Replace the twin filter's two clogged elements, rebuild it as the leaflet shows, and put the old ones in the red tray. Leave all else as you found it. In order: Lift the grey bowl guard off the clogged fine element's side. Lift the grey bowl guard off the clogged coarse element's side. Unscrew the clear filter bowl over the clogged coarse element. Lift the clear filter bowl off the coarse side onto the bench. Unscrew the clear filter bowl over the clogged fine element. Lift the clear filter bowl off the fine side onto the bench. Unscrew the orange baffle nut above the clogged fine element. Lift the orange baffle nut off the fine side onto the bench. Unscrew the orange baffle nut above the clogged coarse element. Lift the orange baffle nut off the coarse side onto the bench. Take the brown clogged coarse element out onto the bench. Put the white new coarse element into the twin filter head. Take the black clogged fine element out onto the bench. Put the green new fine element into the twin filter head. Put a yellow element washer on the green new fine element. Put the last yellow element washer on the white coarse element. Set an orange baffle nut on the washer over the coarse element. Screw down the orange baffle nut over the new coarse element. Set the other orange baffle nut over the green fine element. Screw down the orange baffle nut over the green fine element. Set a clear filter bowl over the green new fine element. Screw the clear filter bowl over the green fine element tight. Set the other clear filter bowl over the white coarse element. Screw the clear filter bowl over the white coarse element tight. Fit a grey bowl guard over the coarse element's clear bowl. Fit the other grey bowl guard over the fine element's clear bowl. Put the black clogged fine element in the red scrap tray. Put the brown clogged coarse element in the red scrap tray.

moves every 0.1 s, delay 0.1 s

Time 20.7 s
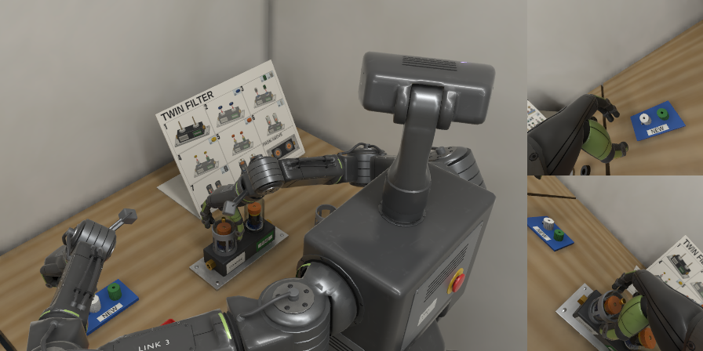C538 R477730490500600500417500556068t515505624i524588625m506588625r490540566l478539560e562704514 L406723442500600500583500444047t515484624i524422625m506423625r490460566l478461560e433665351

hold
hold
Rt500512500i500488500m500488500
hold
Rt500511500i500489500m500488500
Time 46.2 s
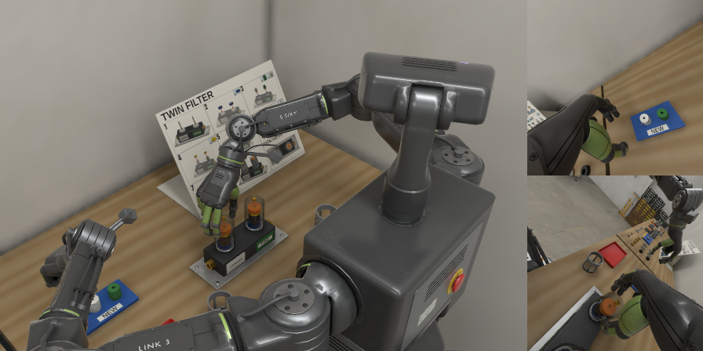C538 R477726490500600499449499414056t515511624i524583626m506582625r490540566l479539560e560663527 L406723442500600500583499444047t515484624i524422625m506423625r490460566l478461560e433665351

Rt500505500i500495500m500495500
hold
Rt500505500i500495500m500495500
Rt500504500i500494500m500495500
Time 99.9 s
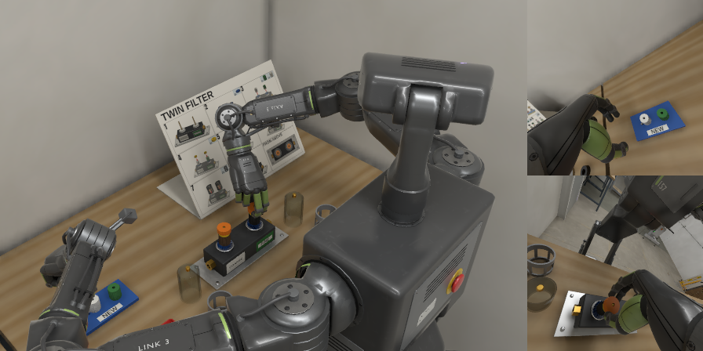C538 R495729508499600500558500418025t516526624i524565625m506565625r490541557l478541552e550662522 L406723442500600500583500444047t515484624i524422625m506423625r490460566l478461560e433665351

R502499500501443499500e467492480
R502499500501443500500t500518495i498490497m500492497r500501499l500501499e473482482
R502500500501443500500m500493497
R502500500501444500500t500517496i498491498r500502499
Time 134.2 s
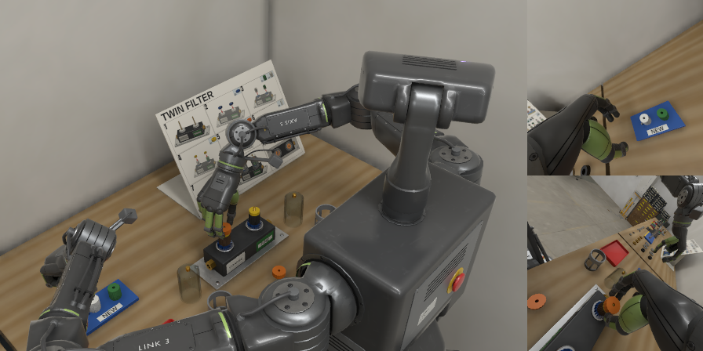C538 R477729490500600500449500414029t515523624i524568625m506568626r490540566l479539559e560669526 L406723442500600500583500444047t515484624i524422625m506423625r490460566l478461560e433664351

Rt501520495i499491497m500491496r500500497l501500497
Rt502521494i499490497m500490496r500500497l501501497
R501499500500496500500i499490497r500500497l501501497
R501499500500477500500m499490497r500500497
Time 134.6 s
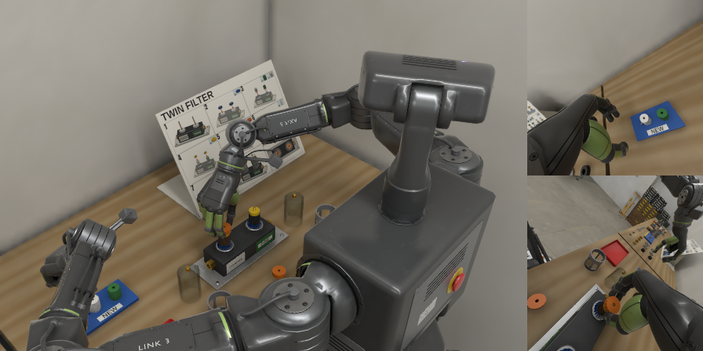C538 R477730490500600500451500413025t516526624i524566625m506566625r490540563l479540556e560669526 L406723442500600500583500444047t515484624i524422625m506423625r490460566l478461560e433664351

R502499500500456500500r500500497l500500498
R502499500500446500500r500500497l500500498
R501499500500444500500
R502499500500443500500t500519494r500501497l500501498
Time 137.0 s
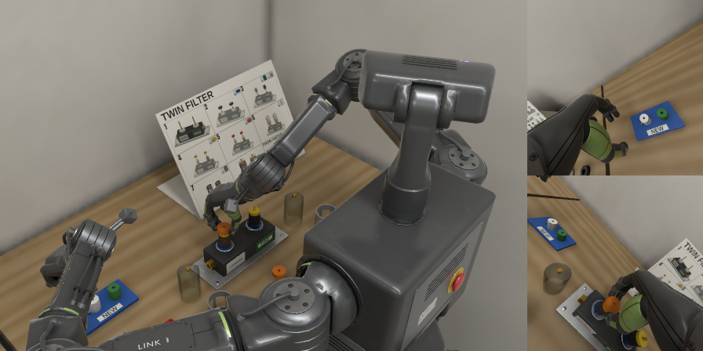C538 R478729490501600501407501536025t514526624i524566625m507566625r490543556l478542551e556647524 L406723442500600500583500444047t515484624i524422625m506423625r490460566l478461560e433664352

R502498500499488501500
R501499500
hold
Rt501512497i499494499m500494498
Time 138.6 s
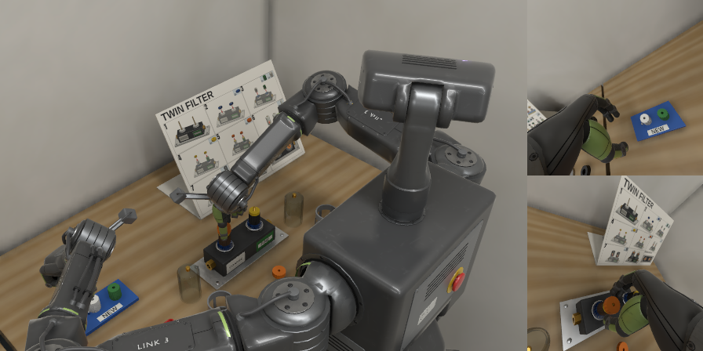C538 R478729490500600500517500598039t515520624i524574625m507574625r490541563l479539558e531657509 L406723442500600500583500444047t515484624i524422625m506423625r490460566l478461560e433664352

R501499499500554500500r500500502l500500501e475497473
R500498499500554500500r500500502e481509479
R501498500500554500500e490527489 Le500501501
R503500501500554500500r500499501
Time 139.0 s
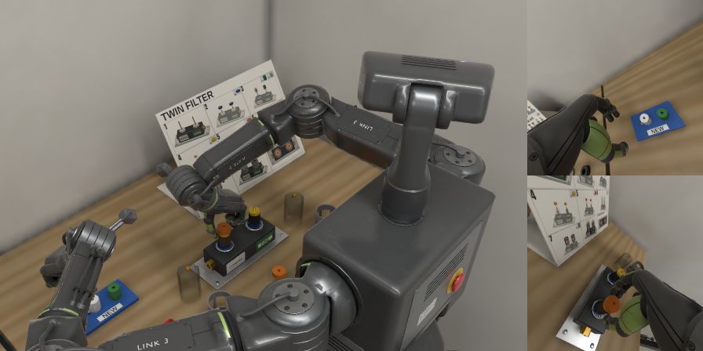C538 R477729490500600500588500547039t515520624i524574625m507574625r490541565l478539559e524661501 L406723442500600500583500444047t515484624i524422625m506423625r490460566l478461560e433664352

R503500501500554500500r500499501
R502500500500554500500
R502499500500554500500e503509503
R501499501500554500500e508500509
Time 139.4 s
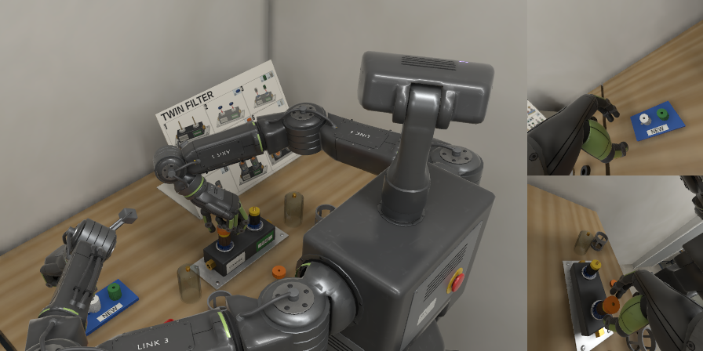C538 R477729490501600500595499469039t515520624i524574625m507574625r490540566l478539559e524668501 L406723442500600500583500444047t515484624i524422625m506423625r490460566l478461560e433664352

R501499501500554501500
R502499501500554501500
R502499500500554501500
R502499500500554501500
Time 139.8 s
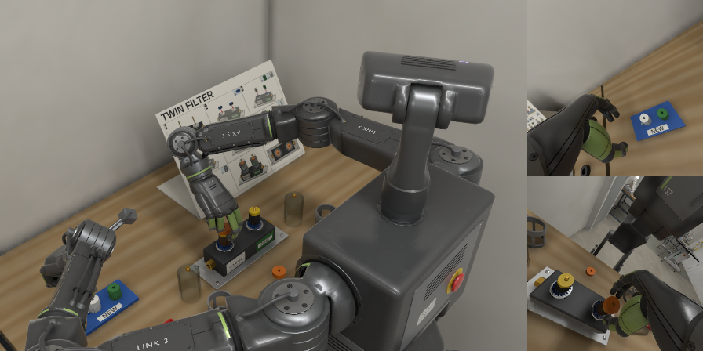C538 R477730490500600500544500410039t515520624i524574625m507574625r490540566l478539559e534668511 L406723442500600500583500444047t515484624i524422625m506423625r490460566l478461560e433664352

R502498500500554501500
R502498500500554501500
R501499500500554501500
R501499499500550501500
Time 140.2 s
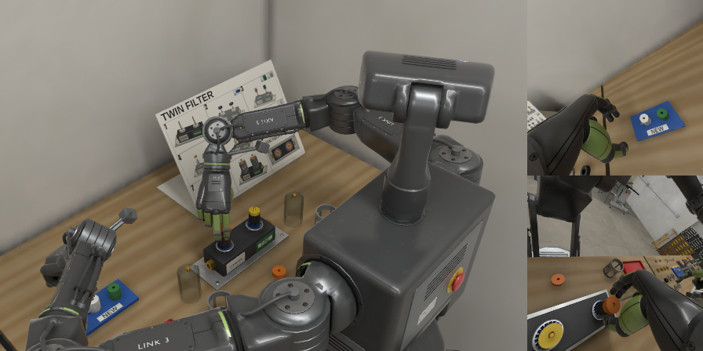C538 R477730490501600500466501406039t515520624i524574625m507574625r490540566l478539559e553668524 L406723442500600500583500444047t515484624i524422625m506423625r490460566l478461560e433664351

R502498499499531502500
R502498499499511502500
hold
hold
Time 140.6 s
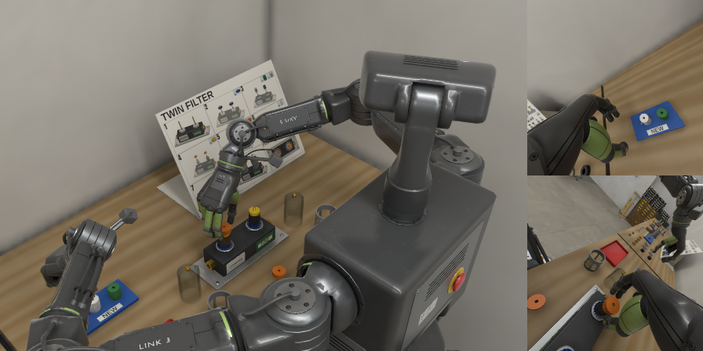C538 R477729490500600499449499414039t515520624i524574625m507574625r490540566l478539559e560666526 L406723442500600500583500444047t515484624i524422625m506423625r490460566l478461560e433664352

Rt500505500i500495500m499495500
hold
Ri500495500m500495500
Rt500499500i500495500m500495500
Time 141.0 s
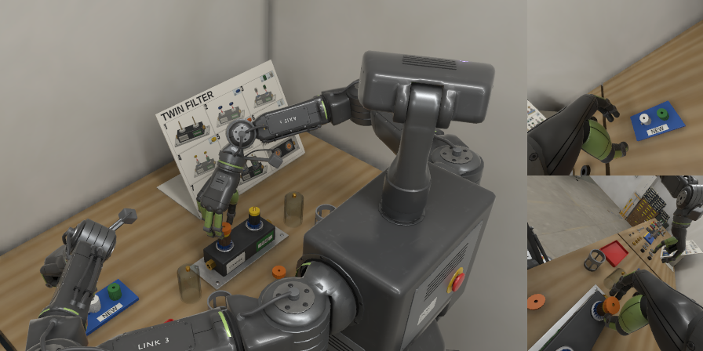C538 R477729490500600500449499414030t515523624i524568625m506568625r490540566l478539559e560666526 L406723442500600500583500444047t515484624i524422625m506423625r490460566l478461560e433664352

Rt500502500i500499500m500499500
Rt501510498i499497499m500497498r500500498l501500499
Rt502518496i499494498m500494497r500500497l501500497
Rt502521494i499492497m500492496r500500497
R501499499500497500500m500492497r500500497l501500497
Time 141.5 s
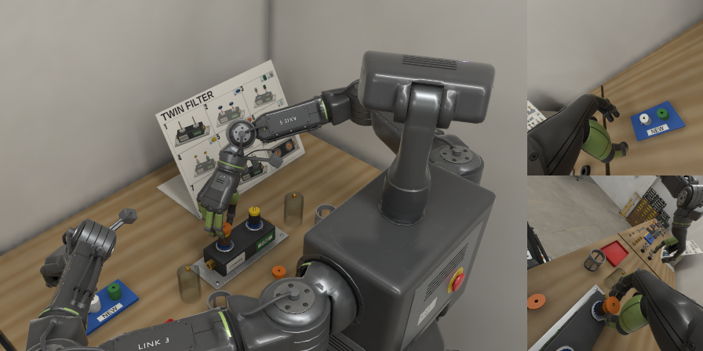C538 R477729490500600500449500414026t515526624i523566625m506567624r490540563l479539557e560666526 L406723442500600500583500444047t515484624i524422625m506423625r490460566l478461560e433664352

R501499499501477500500t501520494i499490497m499490497r500500497
R501499499501456500500i499490498r500500497l500500498
R501499499500446500500r500500497l500500498
R501499500500443500500
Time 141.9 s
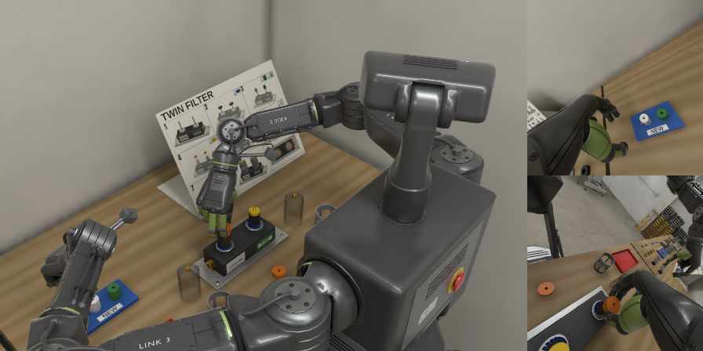C538 R477729490500600500489500401025t516526624i524566625m506566625r490540560l479539555e548669521 L407723442500600500583500444047t515484624i524422625m506423625r490460566l478461560e433664352

R502499500500443499500r500501497l500501498
R502499500501443499500
R502499500501443500500
R502499500501443500500t500520494r500501499l500501499
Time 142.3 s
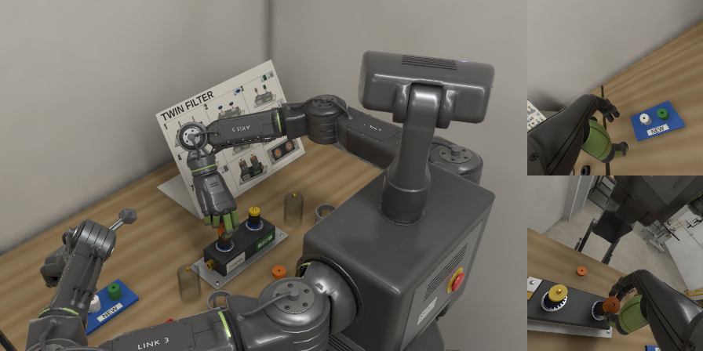C538 R477729490500600500574500433025t516526624i524566625m505566625r490541557l478540552e530668507 L406723442500600500583499444047t515484624i524422625m506423625r490460566l478461560e433664352

R502499500501444500500
R502499500501444500500
R502499500501444500500r499502499l500501499e493494491
R502499500501443500500
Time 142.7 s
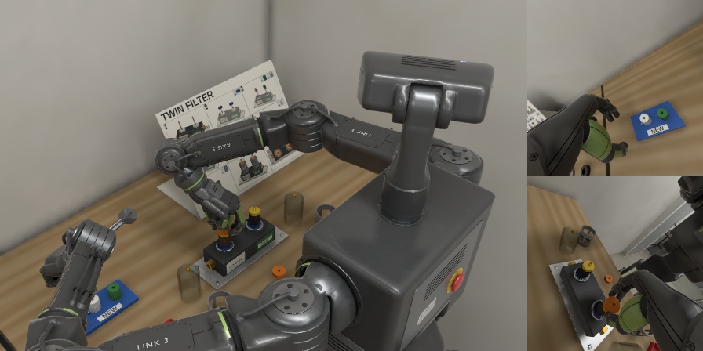C538 R477729490500600499600500509025t516526624i524566625m505566625r490542556l478542551e524665501 L406723442500600500583500444047t515484624i524422625m506423625r490460566l478461560e433664352

R502499500501444500500
R502499500501443500500
R501499500501443500500
R501499500500443500500
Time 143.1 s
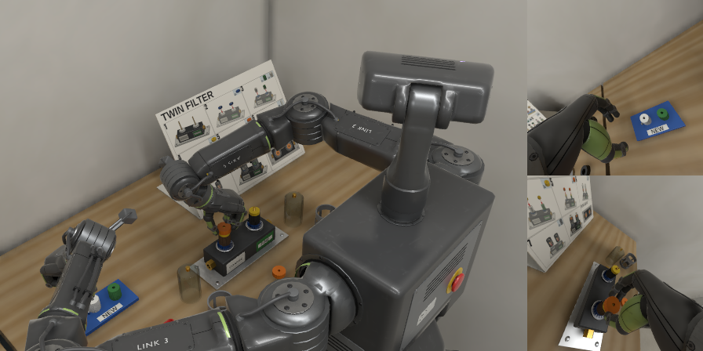C538 R477729490500600500561500580025t515526624i524566625m505566625r490543556l478542551e526658504 L406723442500600500583500444047t515484624i524422625m506423625r490460566l478461560e433664352

R502499500500444501500
R502499500500443501500
R501499500500443500500
R501499500500444500500
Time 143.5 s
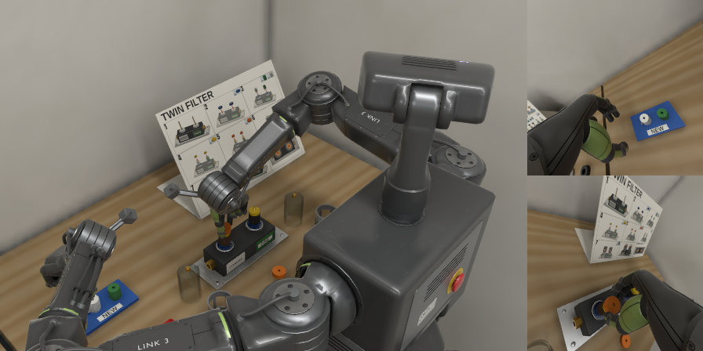C538 R477729490500600500492500600025t515526624i524566625m505566625r490543556l478542551e536650512 L406723442500600500583500444047t515484624i524422625m506423625r490460566l478461560e433664352

R502499500500444501500
R502499500500444501500
R501499500500444500500
R501499500500447500500
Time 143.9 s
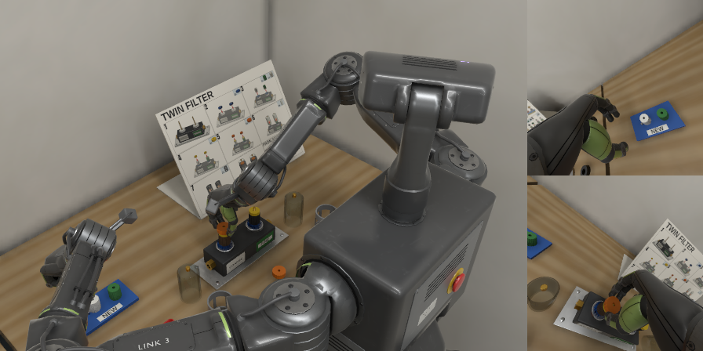C538 R477729490500600500421500562025t515526624i524566625m505566625r490543556l478542551e552646522 L406723442500600500583500444047t515484624i524422625m506423625r490460566l478461560e433664352

R502498500500467501500
hold
hold
R501499500499500500500
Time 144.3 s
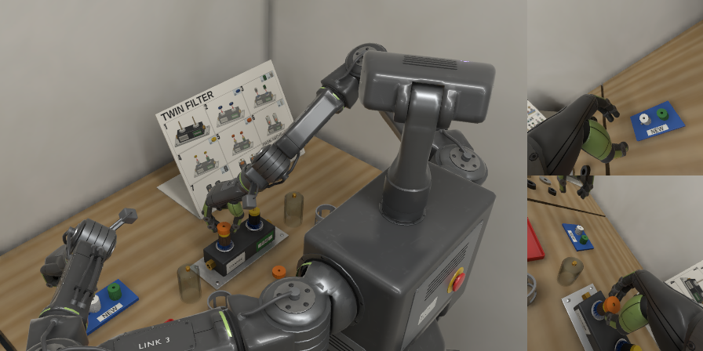C538 R478729490500600501403500526025t515526624i524566625m505566625r490543556l478542551e558645524 L406723442500600500583499444047t515484624i524422625m506423625r490460566l478461560e433664352

hold
hold
R501499500500502500500t500515496i499493498m501493497
R501499500500504500500t500505499i500498499m500498499
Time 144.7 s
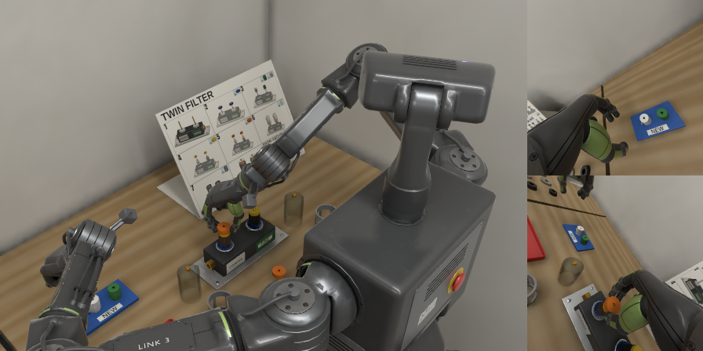C538 R478729490500600500404500527025t514526624i524566625m506567625r490543556l478542551e558645524 L406723442500600500583500444047t515484624i524422625m506423625r490460566l478461560e433664352

R501499500500510500500t500499500i500501500m500501500
R501499500500517500500t500497500i500503500m499503500e488501495
R502499500500532500500t501496500i500505500m499505500
R502499500500546500500t501495500i500507500m500506500r500498504l501498503
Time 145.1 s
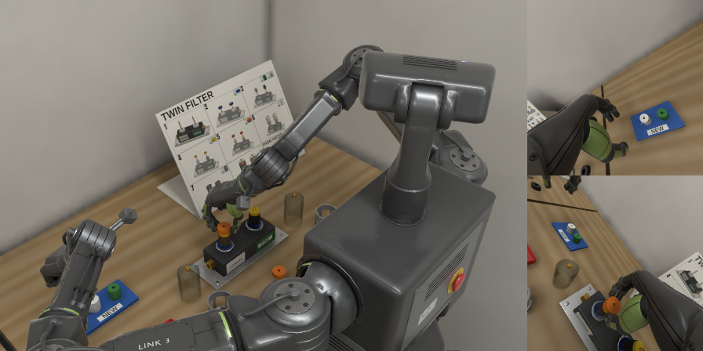C538 R478729490500600500414500552032t514523624i524569625m505570625r490543556l478542551e553646522 L407723442500600500583500444047t515484624i524422625m506423625r490460566l478461560e433664352

R501499499500553500500t501497500i500505500m501504500r500499504l501497505
R501500499500555500500r500498507l500499503e459509475
R501500500500556499500l500499505
R502499500500555499500r500501503
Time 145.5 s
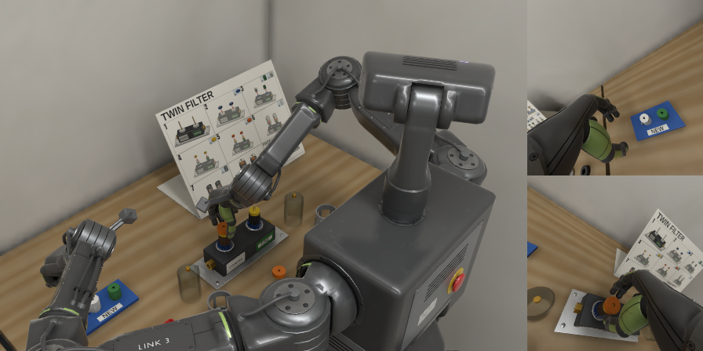C538 R477729490499600500467500595039t515520624i524574625m506574625r490541562l478540555e537651513 L406723442500600500583500444047t515484624i524422625m506423625r490460566l478461560e433664352

R502499500500555499500r500500502l501499504
R502500500500554499500r500500502e475514477
R502500499500554500500e478507477
R501498499500554500500
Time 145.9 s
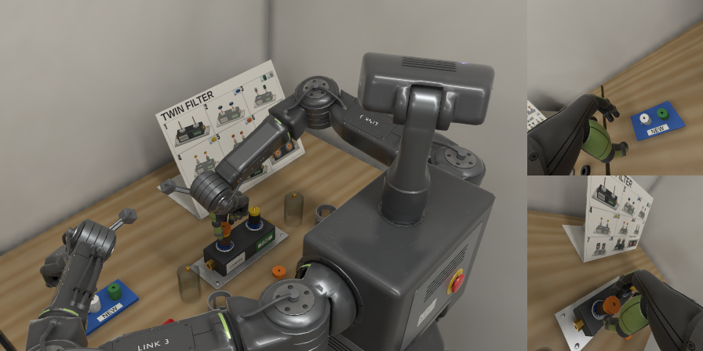C538 R477729490500600500555500584040t515519624i524574625m506574625r490541565l479539559e526656504 L406723442500600500583500444047t515484624i524422625m506423625r490460566l478461560e433664352

R501499500500554500500e490527488 Le500501501
R502499500500554500500
R503500501500554500500
R502500501500554500500
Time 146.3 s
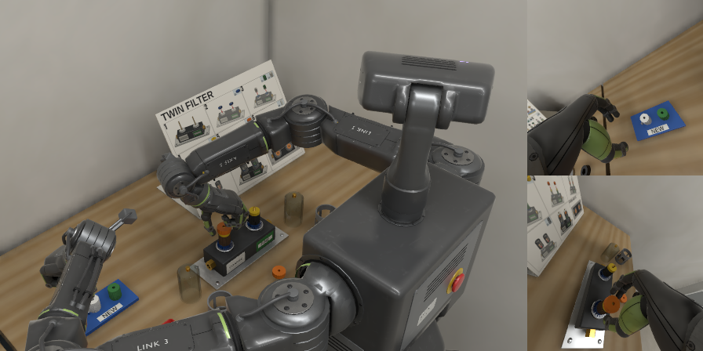C538 R477729490500600500596500529040t515519624i524574625m506574625r490541565l479539560e523665500 L406723442500600500583500444047t515484624i524422625m506423625r490460566l478461560e433664352

R502500500500554500500
R502499500500554500500e508503510
R502499501500554501500
R501498501500554501500
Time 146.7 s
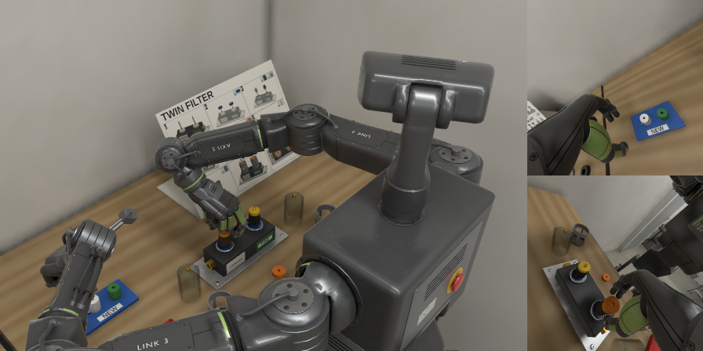C538 R477729490501600500587500450040t515519624i524574625m506574625r490541565l479539560e527668505 L406723442500600500583500444047t515484624i524422625m506423625r490460566l478461560e433664352

R502499500500553501500
R502499501500554500500
R502499501500554501500
R502499500500555501500
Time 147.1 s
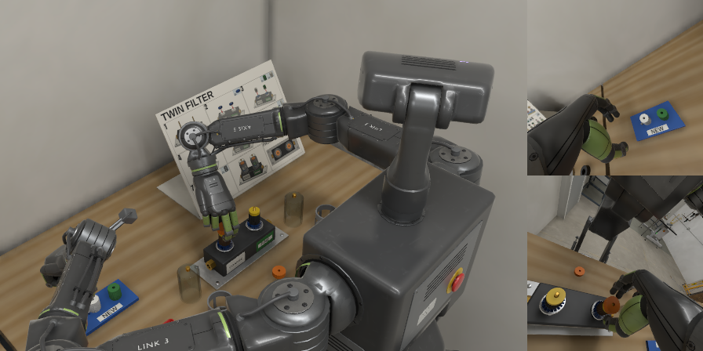C538 R477729490501600500526500403040t515519624i524574625m506574625r490541565l479539560e543670518 L406723442500600500583500444047t515484624i524422625m506423625r490460566l478461560e433664352

R502498499500555501500
R502498499500550501500
R501498499499532502500
hold
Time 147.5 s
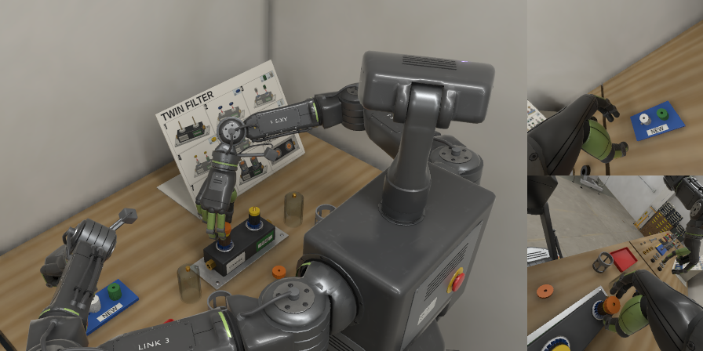C538 R477729490501600500453501412040t515519624i524574625m506574625r490541565l479539560e559667526 L407723442500600500583500444047t515484624i524422625m506423625r490460566l478461560e433664351

R501499499500502501500
hold
hold
R502499501t500504500i500496500m500496500
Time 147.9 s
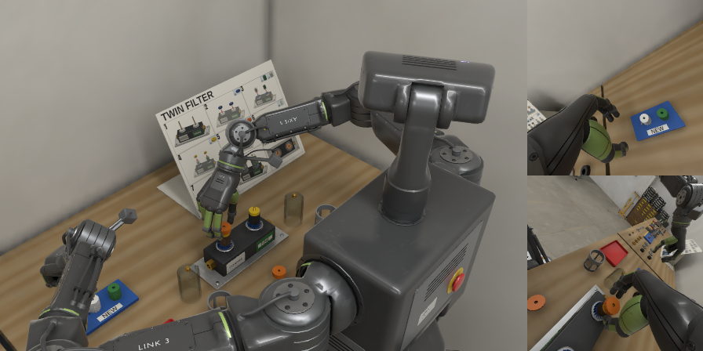C538 R477729490500600499449500414040t515519624i524574625m506574625r490541565l479539560e560667526 L406723442500600500583499444047t515484624i524422625m506423625r490460566l478461560e433664352

R502499502
Rt500504500i500496500m500496500
Rt500503500i500496500m500496500
Rt500503500i500496500m500496500
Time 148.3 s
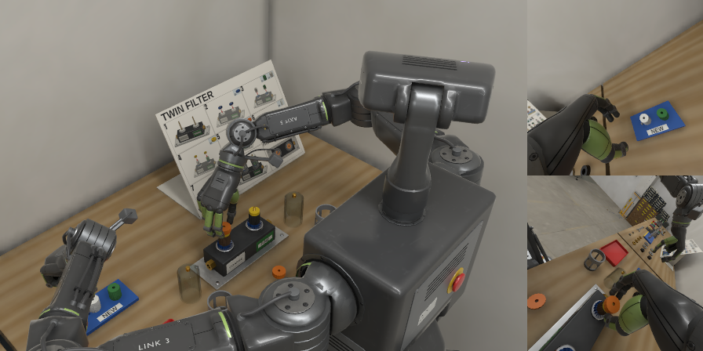C538 R477729490500600500449500414030t515524624i524569625m506569625r490541565l479539560e560667526 L406723442500600500583500444047t515484624i524422625m506423625r490460566l478461560e433664351

R501499500500496500500t500503500i500501500m500496500
R501499500501477500500t500499500i499500500m501500500
R501499500501456500500t500507499i499496499m500497499l500500499
R502500499500445500500t501513497i499492499m500494498r500500497l501500497
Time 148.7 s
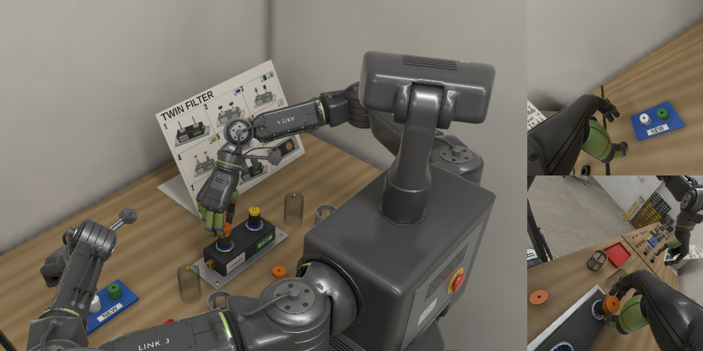C538 R477729491500600501479501402028t515525624i524569625m506568625r490541565l479539559e552669523 L407723442500600500583500444047t515484624i524422625m506423625r490460566l478461560e433664351

R502500499500444500500t501511498
R502499500500443500500t501512497m500494498r500500497l501501497
R502499500501443500500t501515496i499492498m500493497r500500497l501501497
R503500500501444500500t501517495i499491497m500492497
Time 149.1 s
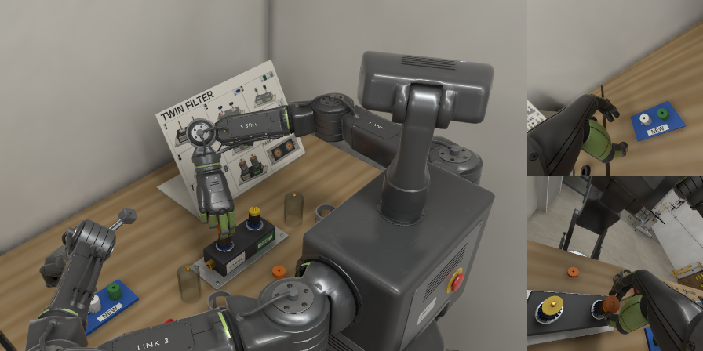C538 R477729490499600499559500419025t515527624i524568626m506567625r490541562l479540555e533669510 L406723442500600500583499444047t515484624i524422625m506423625r490460566l478461560e433664351

R503499500501444500500t501519494i499490497m500491497r500500497l500500498
R503499501501444499500l500500498
R502499501501444500500t502519494r500501497l500500498e485487482
R502499501501444500500l500501498
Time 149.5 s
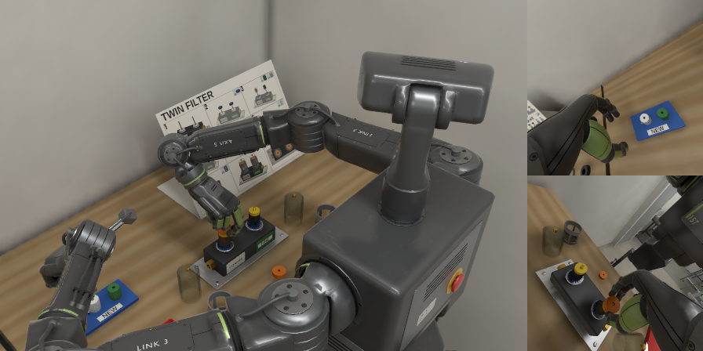C538 R477729490500600500598500478025t514527624i524567625m506566625r490541559l479540553e524665501 L406723442500600500583500444047t515484624i524422625m506423625r490460566l478461560e433664352

R503499501501443500500t503517495i498492498m500492497r500501498e499496498
R502499501500445500500t503519495i498491498r500501498l500501499
R502499501500446500500l500501499
R502499501500445500500t503520494r500501499
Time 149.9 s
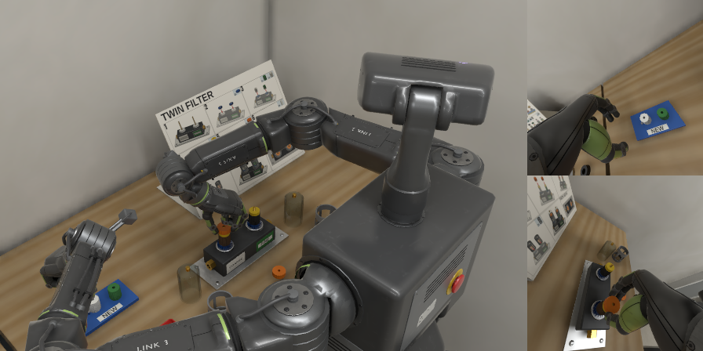C538 R477729490500600500582500557025t515526624i523567625m506566625r490542556l478541551e525661503 L406723442500600500583499444047t515484624i524422625m506423625r490460566l478461560e433664352

R502499501500444500500l500501500
R501499501500444500500
R501499501500444501500
R501499501500444501500
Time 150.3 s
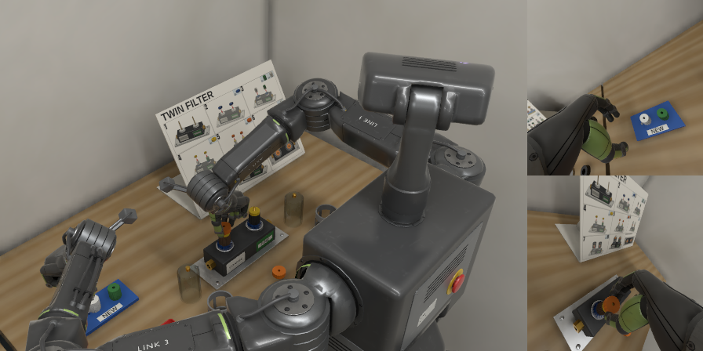C538 R478729490500600500502500600025t515526624i523567625m506566625r490543556l478542551e533653510 L406723442500600500583500444047t515484624i524422625m506423625r490460566l478461560e433664352

R501499501500445500500
R501499501500445500500
R501499500499444501500
R501499500499444501500
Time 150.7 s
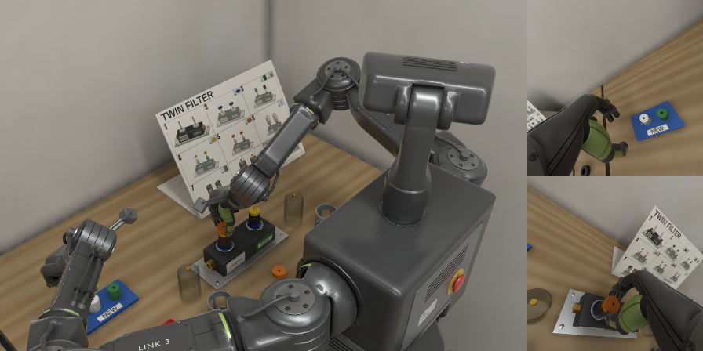C538 R478729490501600501436500577025t516526624i524567625m506566625r490543556l478542551e549648520 L406723442500600500583500444047t515484624i524422625m506423625r490460566l478461560e433664352

R501498500499447501500
R501498500500467501500
Rt500519494i499490497
hold
